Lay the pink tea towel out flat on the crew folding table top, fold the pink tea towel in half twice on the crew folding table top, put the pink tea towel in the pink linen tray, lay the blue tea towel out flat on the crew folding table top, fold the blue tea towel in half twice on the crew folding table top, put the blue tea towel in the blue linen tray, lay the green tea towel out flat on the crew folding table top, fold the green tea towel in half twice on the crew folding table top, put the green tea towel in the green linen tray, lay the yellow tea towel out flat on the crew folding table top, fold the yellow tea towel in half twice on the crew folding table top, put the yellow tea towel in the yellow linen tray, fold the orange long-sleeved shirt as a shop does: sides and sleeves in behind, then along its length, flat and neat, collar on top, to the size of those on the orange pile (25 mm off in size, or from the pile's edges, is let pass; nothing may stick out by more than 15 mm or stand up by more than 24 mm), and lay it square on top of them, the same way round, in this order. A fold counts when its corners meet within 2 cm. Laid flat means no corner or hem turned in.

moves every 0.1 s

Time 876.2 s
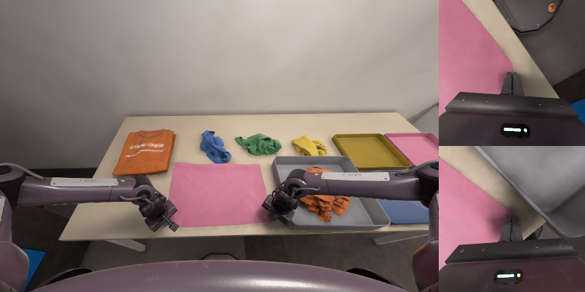C550 R558684304500600500574500433002e613568284 L444686299500600500433500426001e388570283 E500550

R503496497
R502499498
hold
hold
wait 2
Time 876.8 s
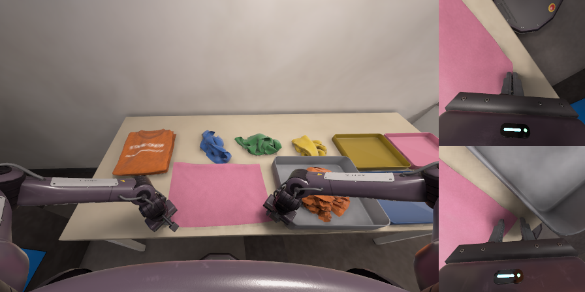C550 R559683304500600500574500433033e614568283 L444687299500600500433500426001e388570283 E500550

R500503499
R500506499
R500508499e497500504
R501509499
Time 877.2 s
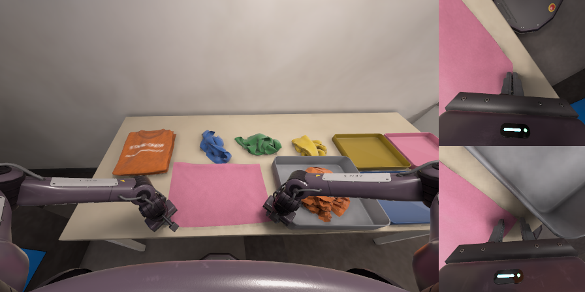C550 R559685304500600500574500433033e613568284 L444686299500600500433500426001e388570283 E500550

R500509500
R500509499
R500506499
R501507498
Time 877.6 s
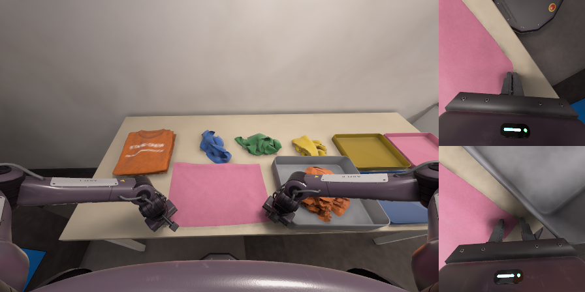C550 R559687304500600501574501433033e613569285 L444686299500600500433500426001e388570283 E500550

hold
hold
R501507498499500499496
hold
hold
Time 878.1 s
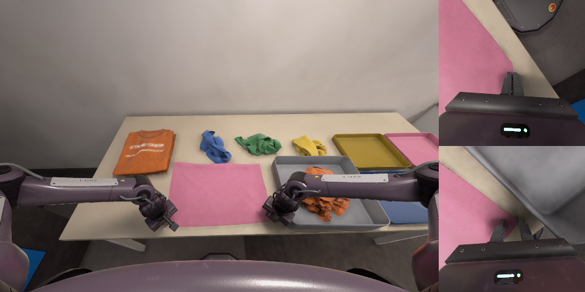C550 R559687304500600501574501433029e613569285 L444686299500600500433500426001e388570283 E500550

hold
R502507497499500500494
R501507498
R502507498499500499495
